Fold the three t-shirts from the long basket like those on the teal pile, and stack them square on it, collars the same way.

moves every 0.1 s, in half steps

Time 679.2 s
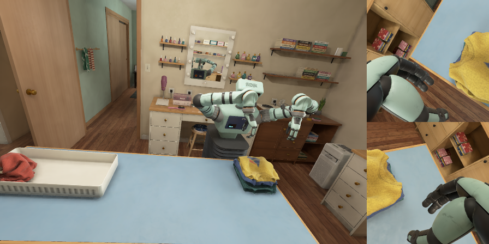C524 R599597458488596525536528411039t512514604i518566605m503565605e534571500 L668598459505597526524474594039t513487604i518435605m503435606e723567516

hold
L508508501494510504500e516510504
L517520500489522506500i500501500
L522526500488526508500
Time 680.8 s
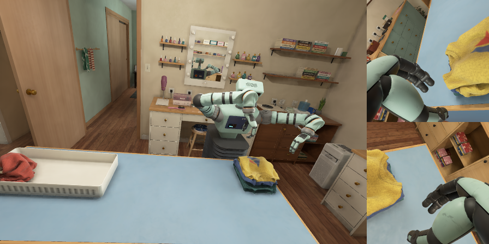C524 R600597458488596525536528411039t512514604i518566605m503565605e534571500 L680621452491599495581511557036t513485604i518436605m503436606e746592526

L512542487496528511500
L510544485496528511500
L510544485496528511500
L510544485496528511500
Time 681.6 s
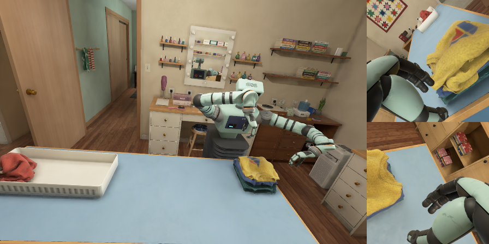C524 R600597458488596525536528411039t512514604i518566605m503565605e534571500 L683641444472596497594529516036t513485604i518436605m503436606e743612518

L510540485496526509500
L505524493499516504500e475532477
hold
hold
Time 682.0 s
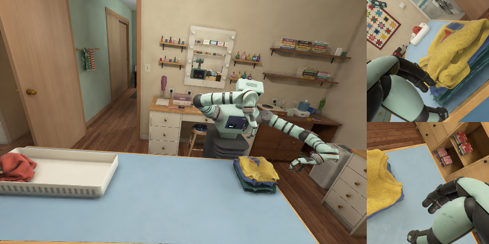C524 R600597458488596525536528411039t512514604i518566605m503565605e534571500 L683647442467594500594533504036t513485604i518436605m503436606e739619514

hold
R525514491502496501500t500499501m500501500 L502494494498502499500
R554530479502492501500t500498501i500501501m500502500 L505492487499506497500
R564536476502492501500t500498500 L507494483501506498500e472506474
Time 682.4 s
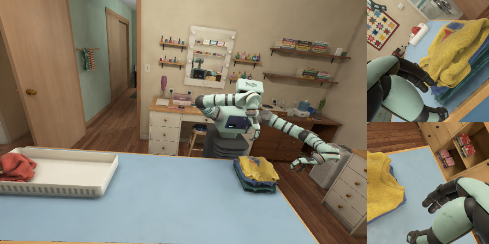C524 R605600455487596526539529412041t512513605i518566605m503566605e539572496 L684647440468595500595532501036t513485604i518436605m503436606e737619512

R562536475502492501500i500502500 L507494483501506498500
R563534478502492501500m500501500 L506492485499506497500
R562536480502492501500t500499500m500501500 L504490484499506497500e467500474
R562536480502492501500i500501500 L506492485499506497500
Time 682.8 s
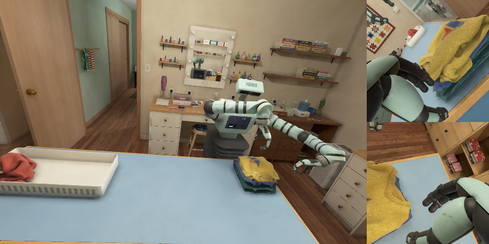C524 R619609449484595527543532416044t512511604i518568605m503568605e552576489 L686646436469595502595531497036t513485604i518436605m503436606e731619508

R562536480502492501500t500498500i500501500m500502500 L506492485500506496500
R563536478500492500500 L506492485500504496500e462494472
R563536478501492498500t500498500i500502500 L504492484499504497500
R560536479500492500500i500501500 L504494484499506497500
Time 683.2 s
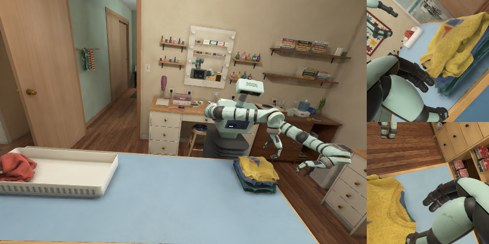C524 R634617444482594529548534419047t512510604i518569605m503569605e568582485 L687645432471596503595529493036t513485604i518436605m503436606e724618503

R558536480502494501500 L503494488500506496500
R544540488502496501500 L500494496
R528546494502498501500
R521546496504500501500
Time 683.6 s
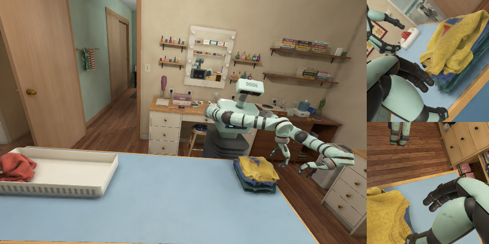C524 R644627440479593531550537422048t512509605i518569605m503569605e581588485 L688645430472596504596528490036t513485604i518436605m503436606e720615500

R521546496503500503500
R521548496503500503500
R521548496504500501500
R521546496504500501500
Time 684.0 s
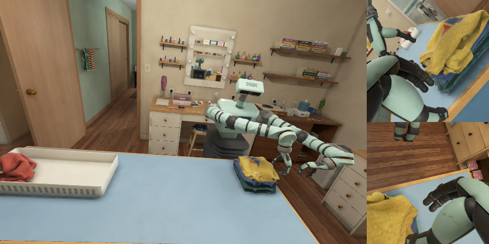C524 R649638438477591534549541424048t512509605i518569605m503569605e591595486 L688645430473596504596528490036t513485604i518436605m503436606e720615500

R519546497501500503500
R508538501
R499526504500500500500
R496522505
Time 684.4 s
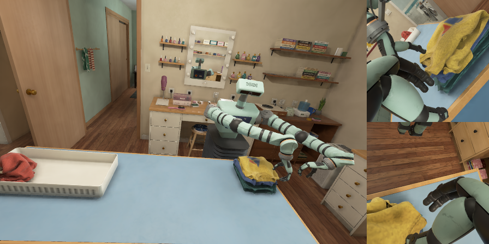C524 R652647437476590536549543424048t512509605i518569605m503569605e597601487 L688645430473596504596528490036t513485604i518436605m503436606e720615500

R495522507
R495522507
R495522507
R495524507
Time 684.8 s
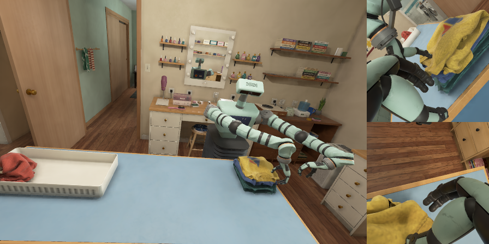C524 R652652438476590536549543424048t512509605i518569605m503569605e596604487 L688645430473596504596528490036t513485604i518436605m503436606e720615500

R495520507
R495510507
hold
hold
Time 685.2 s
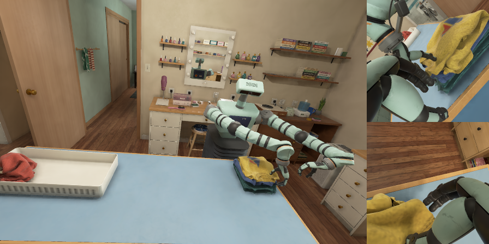C524 R652656438476590536549543424048t512509605i518569605m503569605e595606486 L688645430473596504596528490036t513485604i518436605m503436606e720615500

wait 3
L496496505
R493496506
hold
hold
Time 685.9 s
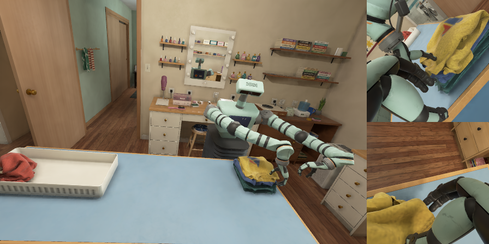C524 R651656438476590536549543424048t512509605i518569605m503569605e594605486 L688645430473596504596528490036t513485604i518436605m503436606e720615500

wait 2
Rt500501500i500499500
Rt501512499i500493500m500496499
Rt500503500i500498500m500498500
Rt501509499i500494499m500496499
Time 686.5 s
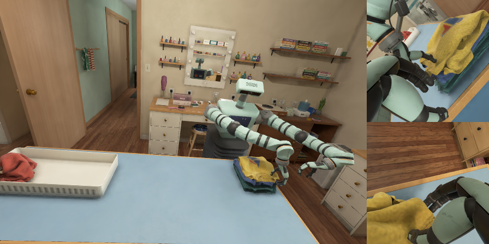C524 R651656438476590536549543424039t513515604i518566605m503567605e594605486 L688645430473596504596528490036t513485604i518436605m503436606e720615500

Rt501518496i500487498m500492499
Rt500502500i500497500m500496500
Rt500505499i500496500m500497500
Rt499492502i500504501m500500501
Rt500498501i500499501m500496501
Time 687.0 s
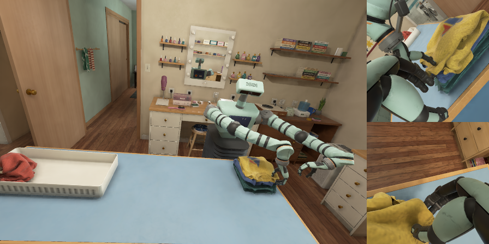C524 R651656438476590536549543424025t513523603i518559605m503562605e594605486 L688645430473596504596528490036t513485604i518436605m503436606e720615500

Rt500502500i500498500m500499500
Rt502521494i499486496m500493498
Rt500503500i500497500m500498500
Rt501514496i500490498m500493499
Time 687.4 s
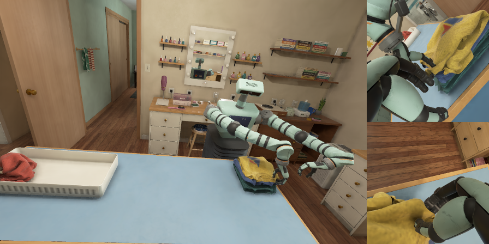C524 R651656438476590536549543424009t514532602i517551603m503557604e594605486 L688645430473596504596528490036t513485604i518436605m503436606e720615500

Rt503522489i500484494m501489497
Rt504531482i499478489m501486494
Ri499481490m501489495
Rt504524485i498480490m500492497
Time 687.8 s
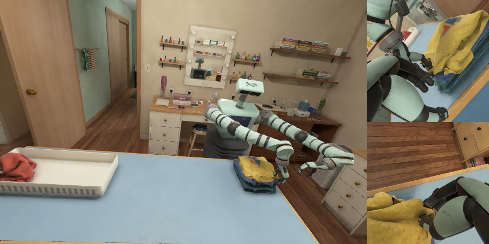C524 R651656438476590536549543424000t513539599i518548603m504548602e594605486 L688645430473596504596528490036t513485604i518436605m503436606e720615500

Ri499479489
Rt505524485i499478489m500491497
Rt506525484i499477488m501490496
hold
Rt505526484i498476488m500490496
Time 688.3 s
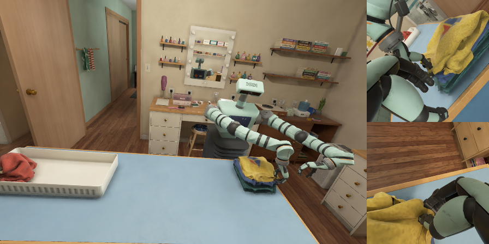C524 R651656438476590536549543424000t513539600i518548604m505547603e594605486 L688645430473596504596528490036t513485604i518436605m503436606e720615500

Rt505526483m499489495
Rt505527483i498476487
Rt505528482i498475487m501489495
Ri498475486
Rt506528481i498474486
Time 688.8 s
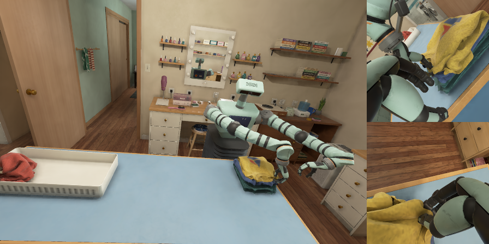C524 R651656438476590536549543424000t513539601i518547605m502545604e594605486 L688645430473596504596528490036t513485604i518436605m503436606e720615500

R496492505498500499500t506529480m502489494
R497482507
R496474509496500499500
R494472510
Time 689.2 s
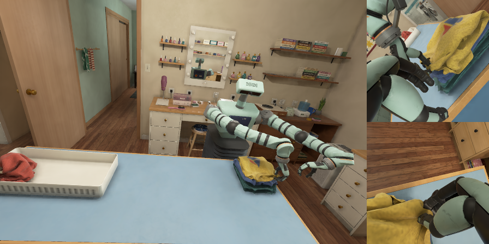C524 R651652439476591534549541423000t513539601i518547605m504545604e591604485 L688645430473596504596528490036t513485604i518436605m503436606e720615500

R494472510497500497500e488482497
R496474511 Le488506493
R494472510498500499500
R494474509496500499500
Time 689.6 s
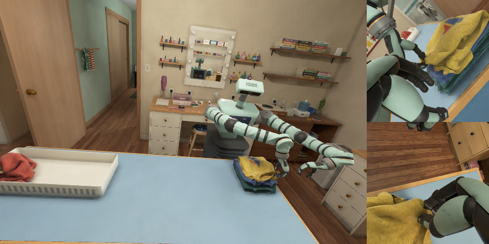C524 R650647440478592532550539422000t513539601i518547605m504545604e588600484 L688645430473596504596528490036t513485604i518436605m503436606e720616499

R497478507
R496488505
hold
hold
hold
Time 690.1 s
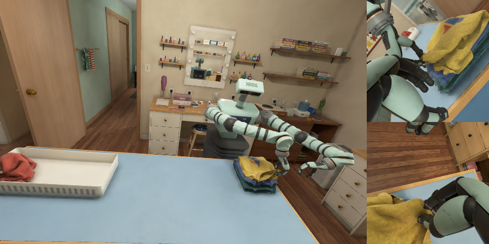C524 R650645441478592531550538422000t513539601i518547605m504545604e586598484 L688645430473596504596528490036t513485604i518436605m503436606e720616499

hold
R489488511497500497500 L488494502499500497500
R477478519493500495500 L480490501500498496500
R472474521493500495500 L476488501500496496500
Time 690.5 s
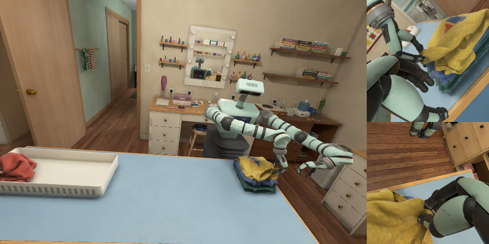C524 R648643443480594528551534421000t513539601i518547605m504545604e581596483 L686644429475597503596526491036t513485604i518436605m503436606e719616499

R474474522493500495500 L477488499498496495500e482502491
R477476521493500495500 L479488498498498495500
R475478520493500495500 L481490499500498496500
R475478520493500495500 L481490499500496496500e482502491
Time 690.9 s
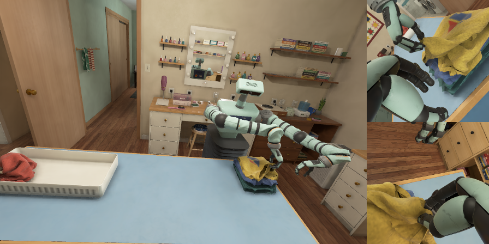C524 R643639447484596522552527419000t513539601i518547605m504545604e570592483 L682642428478598502597522493036t513485604i518436605m503436606e717616498

R475476520493500495500 L478488500500496496500
R477476521493500495500 L477490499500498496500
R477474521493500495500 L479488498499498493500
R475474520493500495500 L479488498499496493500
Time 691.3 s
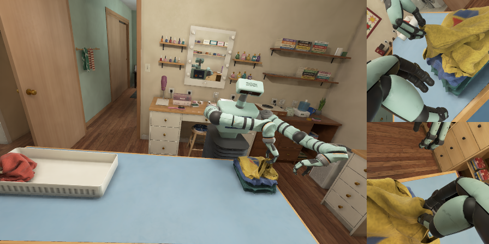C524 R638634451488598516553520418000t513539601i518547605m504545604e561589484 L678640427483598501598517496036t513485604i518436605m503436606e715615497

R477476519495500496500 L480490501
R487486512i497474485 L487492501
R496494505500500500500
hold
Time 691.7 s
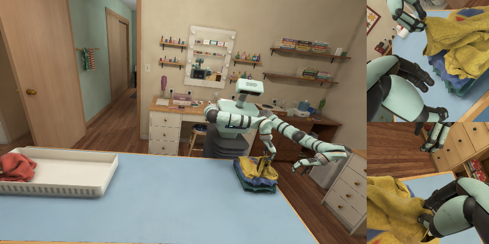C524 R635632453489598515553518417000t513539601i519547605m504545604e556588485 L675640426483599501599517496036t513485604i518436605m503436606e714615497

hold
hold
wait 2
R500498500
hold
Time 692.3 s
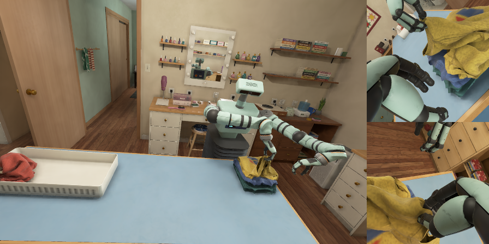C524 R636632452489598515553518417000t513539601i519547605m504545604e557588485 L676640426483599501599517496036t513485604i518436605m503436606e714615497

hold
hold
L484506513500496504500t500499500i500501500m500501500
L469516522500494511500t499500500
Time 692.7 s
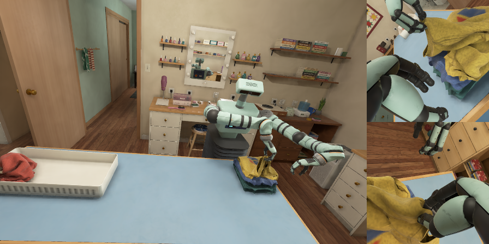C524 R636632452489598515553518417000t513539601i519547605m504545604e557588485 L673641428481598501598519498035t513485604i518437605m503437605e715617497

L466520525500494515500t500495499i500503499m500502499
L469520524500492517500t500499500i500501500m500501500
L467520523500492517500t500496500i500503500m500502500
L465520523500494515500t500500501i500500501m500501500
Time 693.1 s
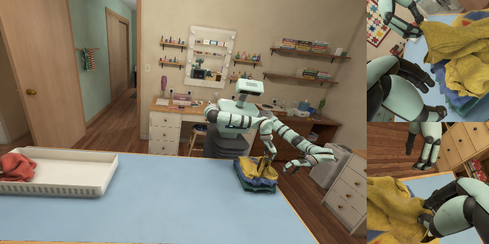C524 R636632452489598515553518417000t513539601i519547605m504545604e557588485 L666646432470595499595530503030t513482604i518439605m503439605e720627502

L465520523500494515500
L468520521500494515500t500501500i500499500
L477520514500496511500
L486520507
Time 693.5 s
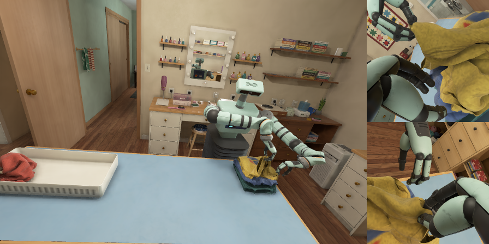C524 R636632452489598515553518417000t513539601i519547605m504545604e557588485 L660651435461592498592539507031t513482604i518438605m503439605e722635506

L490518503
L490518503
L490518504
L490516503
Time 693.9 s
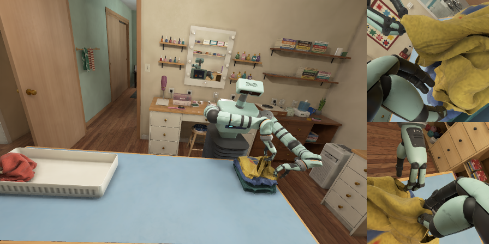C524 R636632452489598515553518417000t513539601i519547605m504545604e557588485 L658656436461592498592539507031t513483604i518438605m503439605e720638506

L490516503
L490518504
L490518504
L490516503
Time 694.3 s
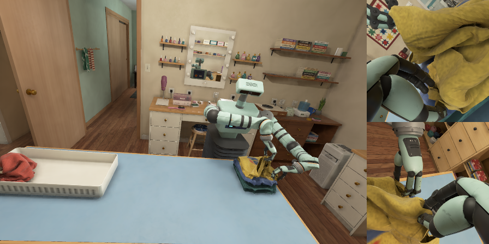C524 R636632452489598515553518417000t513539601i519547605m504545604e557588485 L656661436461592498592539507031t513483604i518438605m503439605e719641507

L495508502
hold
hold
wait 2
L500498500
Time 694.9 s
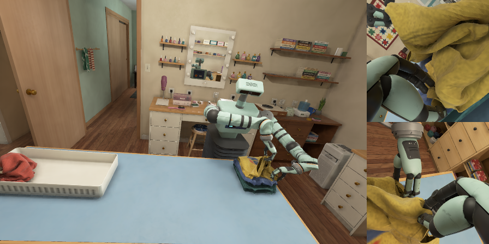C524 R636632452489598515553518417000t513539601i519547605m504545604e557588485 L656661436461592498592539507031t513483604i518438605m503439605e719642507

hold
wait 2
Lt500497500i500502500
L499496502t501488497i499508498m500504499
Lt500497500i500502500m500501500
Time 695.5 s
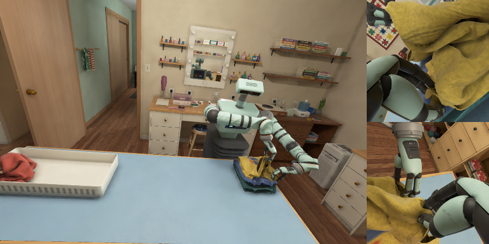C524 R636632452489598515553518417000t513539601i519547605m504545604e557588485 L656662435461592498592539507022t513476603i518443604m503441605e718641507

Lt501489497i500507498m500504499
Lt501484495i500511497m500506498
Lt501486496i500509498m500506499
Lt502484494i499511497m500507498
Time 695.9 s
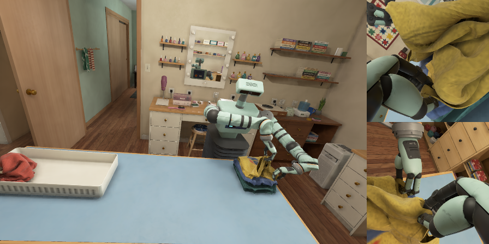C524 R636632452489598515553518417000t513539601i519547605m504545604e557588485 L656662435461592498592539507003t514464600i518450603m503447603e718641507

Lt501491497i499507498m500505499
Lt502486494i499512496m500506499
Lt501488495i500511496
Lt503480489i500518493m500507498
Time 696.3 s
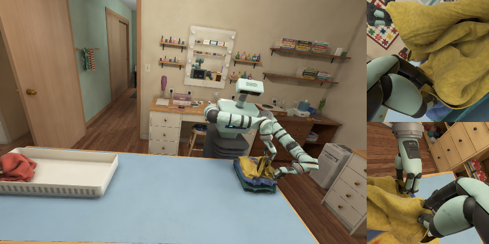C524 R636632452489598515553518417000t513539601i519547605m504545604e557588485 L656662435461592498592539507000t514463601i517450604m503452602e718641507

Lt503481490i500517493
Lt504475485i500522490m501507497
Lt505474484i500523489m501507497
Lt504473483i497524488m501507498
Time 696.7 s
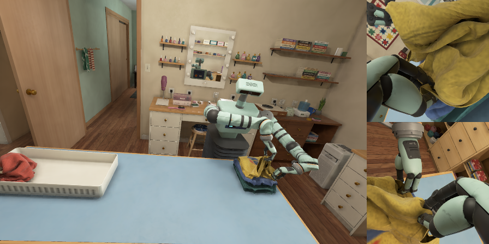C524 R636632452489598515553518417000t513539601i519547605m504545604e557588485 L656662435461592498592539507000t513462601i518451604m504457602e718641507

Lt505473482i498525487
Lt505472482i498526487m500507497
Lt505471481
Li498526486m499507496
Li498527485m500508496
Lt505470480
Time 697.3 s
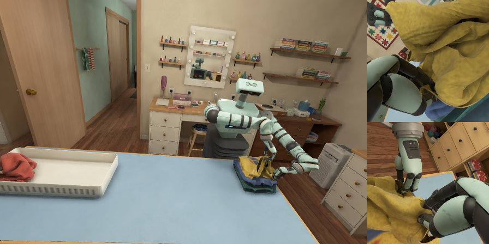C524 R636632452489598515553518417000t513539601i519547605m504545604e557588485 L656662435461592498592539507000t513461601i518451605m504459602e718641507

hold
Lt505470480
hold
hold
L500488500
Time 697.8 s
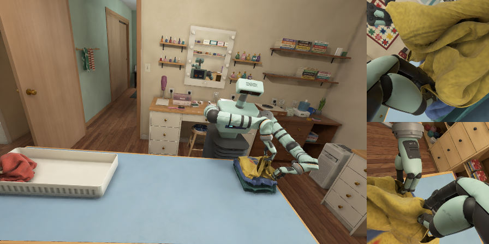C524 R636632452489598515553518417000t513539601i519547605m504545604e557588485 L656661435461592498592539507000t514461602i519451605m506459602e718641507

L501478498
L501476498
L503476499
L503476497
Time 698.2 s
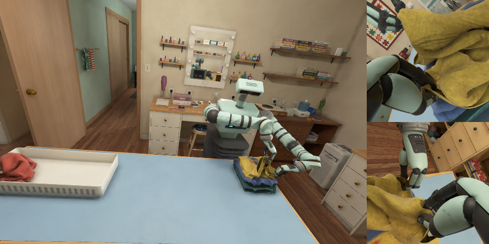C524 R636632452489598515553518417000t513539601i519547605m504545604e557588485 L656657434461592498592539507000t514461602i519451605m506459602e718639506

L501476496
L501476498
L503478499
L502484501
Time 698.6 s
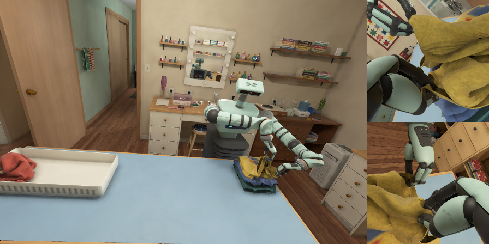C524 R636632452489598515553518417000t513539601i519547605m504545604e557588485 L657652433461592498592539507000t514461602i519451605m506459602e718636504

L499492502
hold
hold
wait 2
L505494493500498500500
